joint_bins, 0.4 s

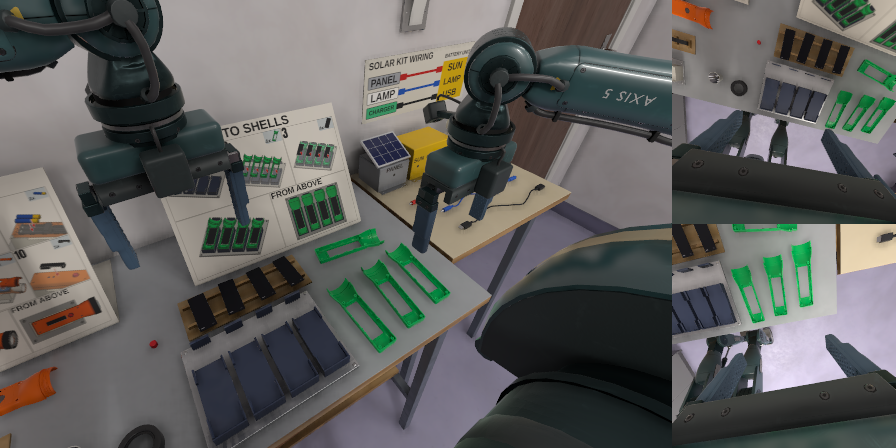R joints 40 99 -28 130 -77 95 -145, 295 -381 248, 0 0 -100, 0 -100 0, 110. L joints 114 2 -95 82 -65 89 -101, 413 -68 308, 0 0 -100, 0 -100 0, 110. Torso joints 430. Base. Head -35 40. Camera 101 -49 547, 63 -43 -65, -57 -82 0

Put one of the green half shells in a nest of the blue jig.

128 128 128 128 128 128 128 255 128 128 128 128 128 128 128 255 128 156 123 121 128 128
